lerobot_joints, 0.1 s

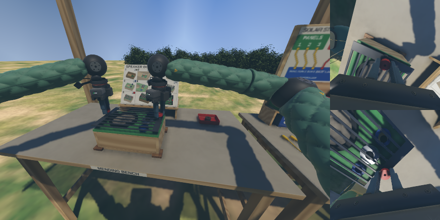R joints 104 24 -81 111 -73 99 -140, 614 66 162, 0 0 -100, 76 -65 0, 27. L joints 113 64 -92 118 107 -102 154, 636 339 160, 0 0 -100, 99 16 0, 27. Torso joints 456. Camera 153 10 398, 90 6 -42, 7 -100 0
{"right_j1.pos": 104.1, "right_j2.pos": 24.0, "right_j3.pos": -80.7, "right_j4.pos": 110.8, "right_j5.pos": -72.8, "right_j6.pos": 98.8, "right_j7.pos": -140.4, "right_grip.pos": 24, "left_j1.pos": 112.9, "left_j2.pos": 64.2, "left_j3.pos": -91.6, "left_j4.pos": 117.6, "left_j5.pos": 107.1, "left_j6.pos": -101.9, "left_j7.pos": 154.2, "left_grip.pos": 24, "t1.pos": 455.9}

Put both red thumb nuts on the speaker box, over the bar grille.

{"right_j1.pos": 103.9, "right_j2.pos": 24.1, "right_j3.pos": -80.8, "right_j4.pos": 111.0, "right_j5.pos": -73.1, "right_j6.pos": 98.7, "right_j7.pos": -140.4, "right_grip.pos": 9, "left_j1.pos": 112.7, "left_j2.pos": 64.3, "left_j3.pos": -91.6, "left_j4.pos": 117.7, "left_j5.pos": 106.9, "left_j6.pos": -101.7, "left_j7.pos": 154.2, "left_grip.pos": 9, "t1.pos": 455.9}
